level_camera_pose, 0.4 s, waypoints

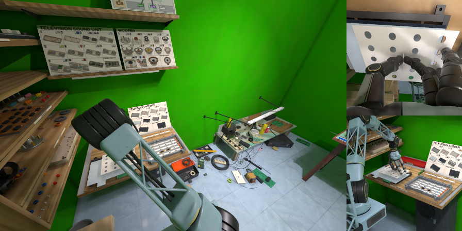R -419 739 586, -4 100 -1, 92 4 40, 0, tips 0 -14 175, 30 101 174, 0 7 177, -30 106 172. Base. Camera 838, 0 54 84, 100 0 0
R395685396496600499592504540000t500500500i500500500m500500500r500500500 B500500500

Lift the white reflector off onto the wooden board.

R384692391496600500592503540000t500512495i500501500m500483491r500503498
